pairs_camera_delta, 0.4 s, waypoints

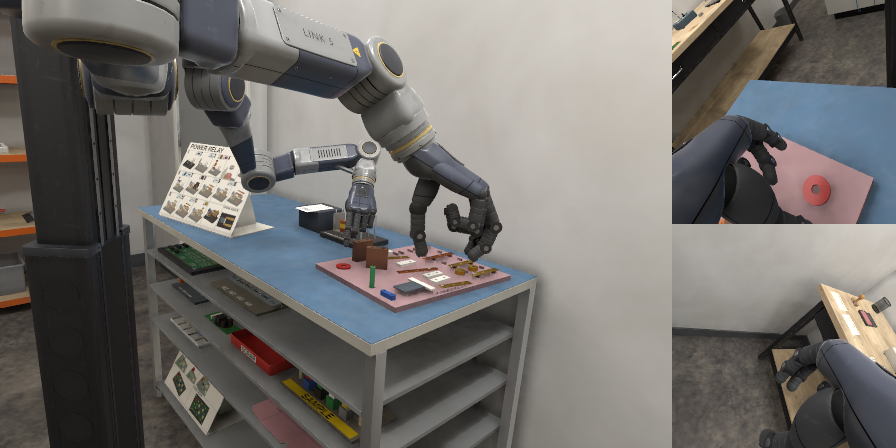R 144 30 602, -3 97 25, 100 3 0, 49, tips 15 14 125, 24 79 126, 6 78 125, -10 40 66, -21 40 60. L 33 33 1210, -18 95 25, 2 -25 97, 57, tips 15 -1 126, 20 -95 126, 5 -53 105, -10 -41 66, -21 -39 60. Base. Camera 428, 4 -97 -25

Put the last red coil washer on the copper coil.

R: position x=+0 y=+0 z=+0 grip=+1 thumb thumb_x=+0 thumb_y=+0 thumb_z=+0 middle middle_x=+0 middle_y=-1 middle_z=+0 little little_x=+0 little_y=+0 little_z=+0 | L: position x=+0 y=+0 z=+0 grip=+14 thumb thumb_x=+0 thumb_y=+13 thumb_z=-3 index index_x=-5 index_y=-11 index_z=-3 middle middle_x=+1 middle_y=+9 middle_z=-31 ring ring_x=+0 ring_y=+0 ring_z=-1 little little_x=+0 little_y=+0 little_z=-1 | base forward=+0 left=+0 turn_left=+0.0
